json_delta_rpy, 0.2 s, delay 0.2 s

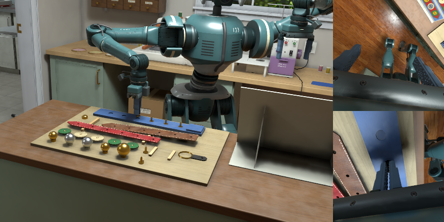R 230 -381 52, 0 0 -100, -85 53 0, 5. L 364 204 322, 0 0 -100, 0 -100 0, 110. Base. Camera 1588 -613 581, -90 24 -35, 23 97 6

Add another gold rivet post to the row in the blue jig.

{"right": {"position": {"x": 0.8, "y": -0.2, "z": -5.9}, "rotation": {"roll": 0.0, "pitch": 0.3, "yaw": 0.0}, "grip": 0.00}}
